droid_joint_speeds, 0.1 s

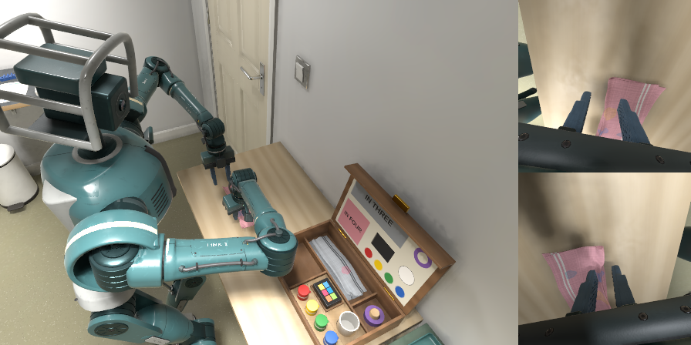R joints 81 9 -103 100 -100 66 -10, 346 77 53, -5 20 -98, -97 -23 0, 22. L joints 93 73 -119 131 -102 59 -25, 318 246 63, 3 -19 -98, 99 11 0, 41. Torso joints 406. Base. Camera 212 -627 944, 20 69 -70, 96 -27 0

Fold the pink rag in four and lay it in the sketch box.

[0.12, -0.26, 0.07, -0.32, 0.34, 0.25, -1.12, 0.60, 0.39, 0.35, 0.24, -0.14, 0.58, 0.72, -1.48, 0.31, 0.000, 0.000, 0.000, 0.00]
